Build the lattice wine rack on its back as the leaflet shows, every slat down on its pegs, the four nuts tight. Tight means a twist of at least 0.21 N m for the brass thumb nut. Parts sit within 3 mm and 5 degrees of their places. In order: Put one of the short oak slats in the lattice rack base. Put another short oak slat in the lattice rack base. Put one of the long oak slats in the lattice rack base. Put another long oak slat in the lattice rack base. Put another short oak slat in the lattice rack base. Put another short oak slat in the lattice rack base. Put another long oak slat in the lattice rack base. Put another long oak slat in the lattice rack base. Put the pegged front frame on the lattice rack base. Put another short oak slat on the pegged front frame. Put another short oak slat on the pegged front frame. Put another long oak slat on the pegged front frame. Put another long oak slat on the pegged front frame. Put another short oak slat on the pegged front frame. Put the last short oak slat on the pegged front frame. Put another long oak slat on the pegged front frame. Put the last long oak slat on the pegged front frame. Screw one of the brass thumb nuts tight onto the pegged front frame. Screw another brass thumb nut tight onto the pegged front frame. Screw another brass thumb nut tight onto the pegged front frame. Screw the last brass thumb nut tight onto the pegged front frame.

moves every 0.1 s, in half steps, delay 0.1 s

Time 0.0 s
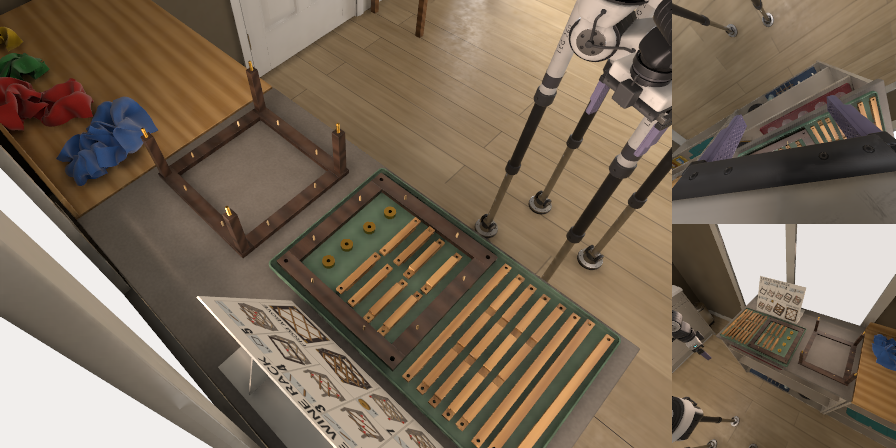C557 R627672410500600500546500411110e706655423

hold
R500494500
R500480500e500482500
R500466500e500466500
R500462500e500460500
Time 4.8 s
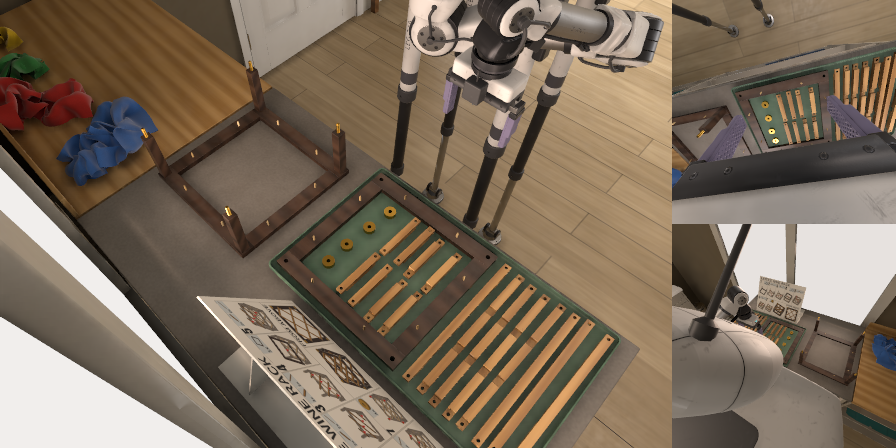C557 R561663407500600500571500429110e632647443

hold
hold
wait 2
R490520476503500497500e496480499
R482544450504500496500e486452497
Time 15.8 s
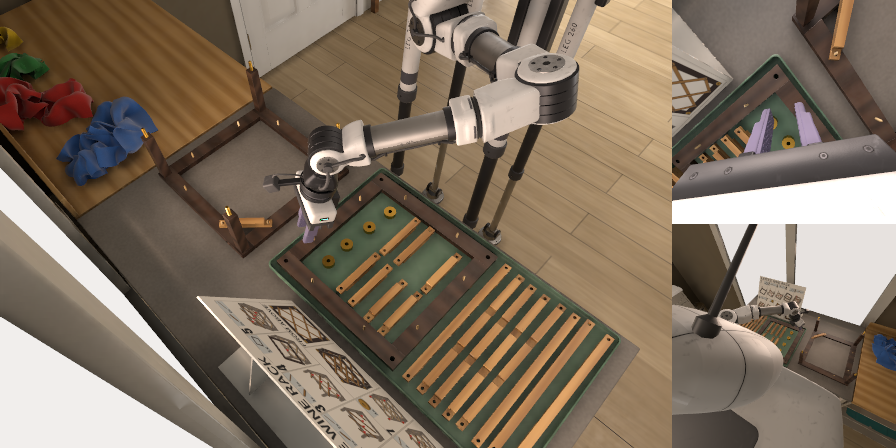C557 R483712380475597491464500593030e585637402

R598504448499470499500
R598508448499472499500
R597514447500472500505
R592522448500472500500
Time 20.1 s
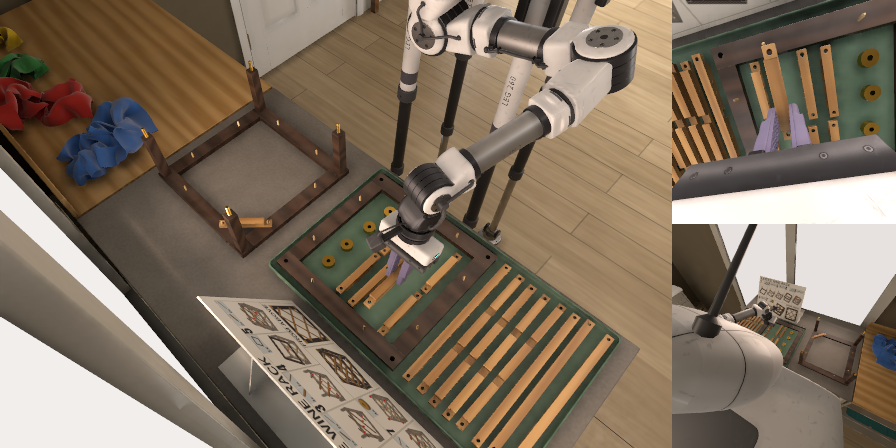C557 R525713359481597481430500571015e610636418

R441474583501516501500e497508494
R437484590501518501500e486494491
R437488593501520499500e480484489
R438490594500520500500e475492483
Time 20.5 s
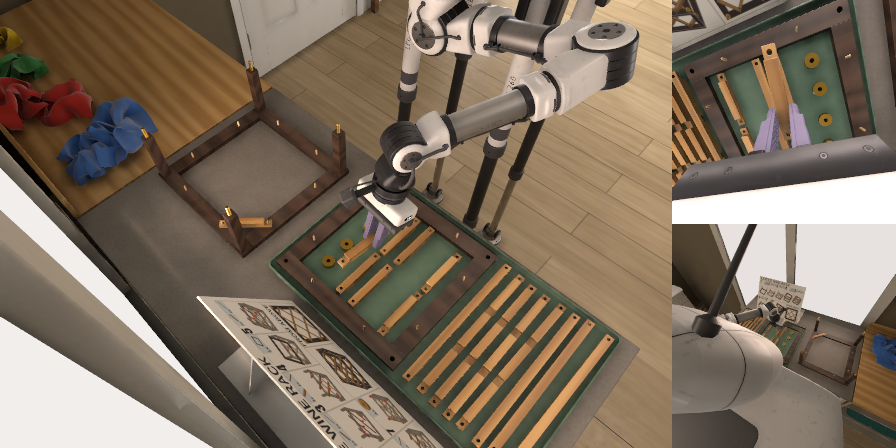C557 R513706376479596483438500578015e609635418

R437492593501518501500e475518472
R438498591501518501500e466522466
R438502591500520500500e455506466
R440504593501520499500
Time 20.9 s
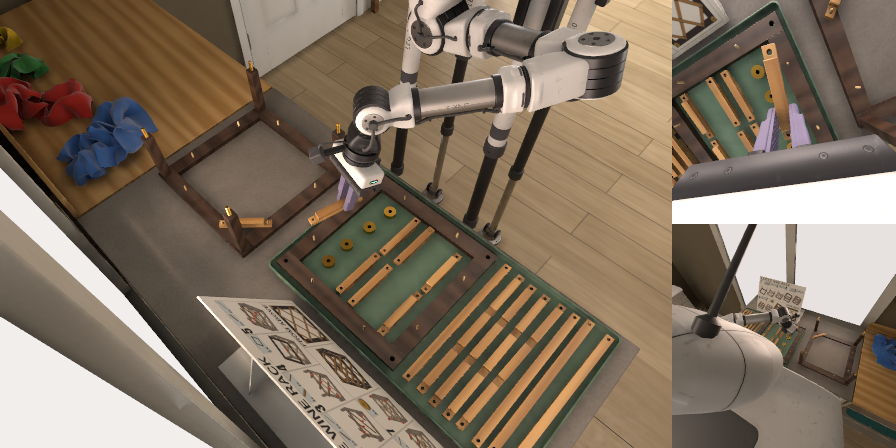C557 R500705397477596487450500586015e602636412

R441504591501518499500
R440508593501518501500
R437510593501518501500
R437510593500520500500e406500464
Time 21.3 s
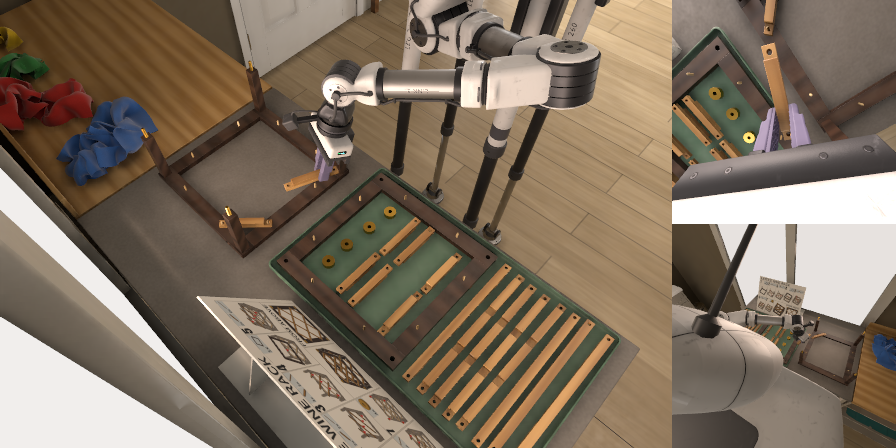C557 R487706417476597490463500593015e588634405

R437510593500520500500e399528460
R438512591501518501500e393534465
R440514593501518501500e386518478
R443516593500518500500e381502491
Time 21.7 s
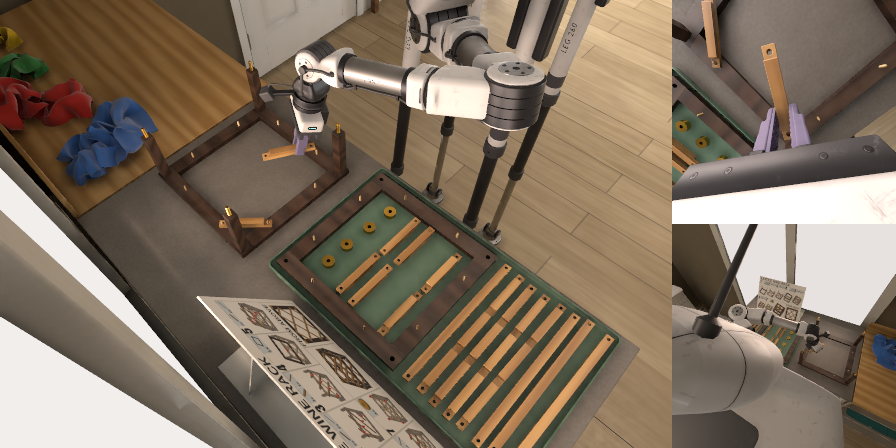C557 R473708437475597494476500597015e566637397

R443518593500518500500
R441520589501520501500
R443526587501520501500
R444534583501516501500
